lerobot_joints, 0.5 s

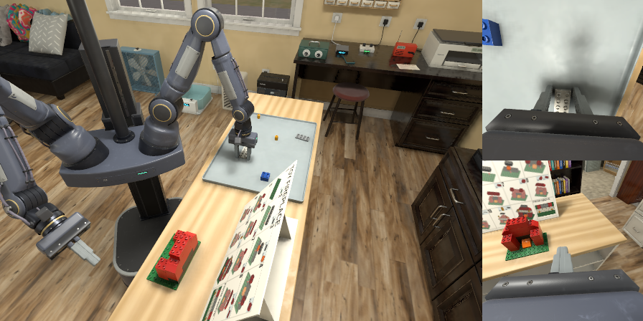R joints -19 41 -20 108 -66 -32 32, 578 -45 127, 61 59 -53, 69 -72 0, 0. L joints 68 13 3 126 -22 24 -82, 177 474 18, 0 0 -100, -58 -82 0, 41. Torso joints 530. Base. Camera 1012 210 765, -72 22 -66, 29 96 0
{"right_j1.pos": -19.1, "right_j2.pos": 41.3, "right_j3.pos": -20.1, "right_j4.pos": 108.4, "right_j5.pos": -65.8, "right_j6.pos": -31.8, "right_j7.pos": 31.9, "right_grip.pos": 0, "left_j1.pos": 67.9, "left_j2.pos": 12.8, "left_j3.pos": 2.5, "left_j4.pos": 126.2, "left_j5.pos": -21.7, "left_j6.pos": 24.2, "left_j7.pos": -82.1, "left_grip.pos": 37, "t1.pos": 529.9, "forward.pos": 0.0, "left.pos": 0.0, "turn_left.pos": 0.0}

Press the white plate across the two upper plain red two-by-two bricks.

{"right_j1.pos": -19.1, "right_j2.pos": 41.3, "right_j3.pos": -20.1, "right_j4.pos": 108.4, "right_j5.pos": -65.8, "right_j6.pos": -31.8, "right_j7.pos": 31.9, "right_grip.pos": 1, "left_j1.pos": 67.7, "left_j2.pos": 12.8, "left_j3.pos": 2.4, "left_j4.pos": 126.2, "left_j5.pos": -21.9, "left_j6.pos": 24.2, "left_j7.pos": -81.8, "left_grip.pos": 0, "t1.pos": 529.9, "forward.pos": 0.0, "left.pos": 0.0, "turn_left.pos": 0.0}
